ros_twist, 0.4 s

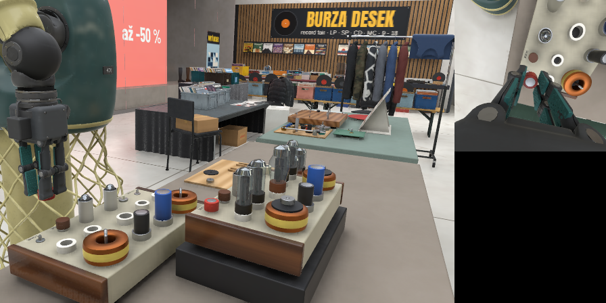R 463 -616 173, 0 1 -100, 99 -16 -1, 25. Base. Camera 941 -1129 409, -25 94 -25, 96 27 4

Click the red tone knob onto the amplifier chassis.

twist: {linear: {x: -0.011, y: -0.036, z: -0.102}, angular: {x: 0.00, y: -0.01, z: 0.02}}
gripper: {position: 0.001}
cmd_vel: {linear: {x: 0.000, y: 0.000}, angular: {z: 0.000}}
